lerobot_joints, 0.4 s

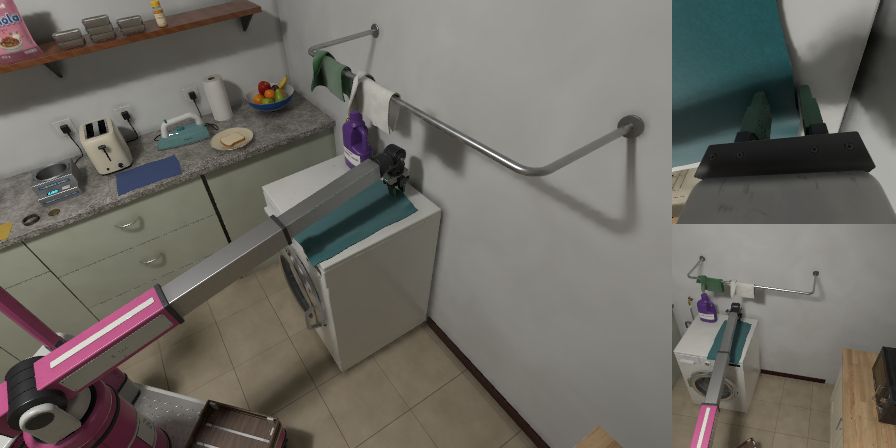R joints -52 96 393 403 0 -90 -83, 770 1063 878, 7 7 -100, 70 71 10, 36. Camera 915 -167 1860, -24 69 -68, 96 25 -9
{"j1.pos": -52.0, "j2.pos": 96.1, "j3.pos": 393.5, "j4.pos": 403.1, "j5.pos": -0.5, "j6.pos": -90.5, "j7.pos": -83.4, "grip.pos": 39}

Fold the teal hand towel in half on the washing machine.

{"j1.pos": -52.1, "j2.pos": 97.8, "j3.pos": 389.2, "j4.pos": 398.8, "j5.pos": -1.3, "j6.pos": -87.5, "j7.pos": -83.4, "grip.pos": 54}
